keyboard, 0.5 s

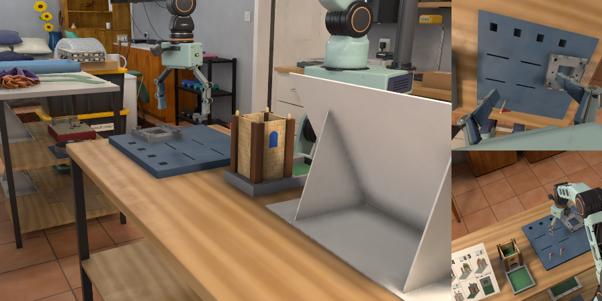R -113 247 1197, 1 100 0, -86 1 51, 134. Base. Camera 1183, 0 29 96, 100 -1 0

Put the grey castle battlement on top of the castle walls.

> a69 f36 w70 e18
